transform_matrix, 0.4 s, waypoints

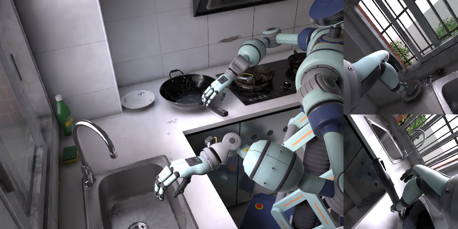R 506 -2 141, 34 0 -94, 41 90 15, 83, tips 15 -2 124, 21 95 125, 4 96 125, -12 96 121. L 367 705 284, 34 49 -80, -51 -62 -59, 44, tips 15 -17 124, 21 -76 125, 4 -76 125, -13 -77 122. Camera 30 1192 939, 43 -71 -56, -88 -47 -9
right matrix: -0.846 0.412 0.339 0.506 0.440 0.898 0.004 -0.002 -0.302 0.152 -0.941 0.141; gripper: 0.083; thumb: 0.015 -0.002 0.124; index: 0.021 0.095 0.125; middle: 0.004 0.096 0.125; ring: -0.012 0.096 0.121
left matrix: 0.790 -0.509 0.342 0.367 -0.612 -0.622 0.488 0.705 -0.036 -0.595 -0.803 0.284; gripper: 0.044; thumb: 0.015 -0.017 0.124; index: 0.021 -0.076 0.125; middle: 0.004 -0.076 0.125; ring: -0.013 -0.077 0.122

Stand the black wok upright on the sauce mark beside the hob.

right matrix: -0.846 0.413 0.338 0.483 0.440 0.898 0.003 -0.024 -0.302 0.151 -0.941 0.199; thumb: 0.015 -0.003 0.124; middle: 0.004 0.096 0.126
left matrix: 0.790 -0.509 0.342 0.367 -0.612 -0.622 0.488 0.705 -0.036 -0.595 -0.803 0.285; middle: 0.004 -0.077 0.125; ring: -0.012 -0.076 0.122
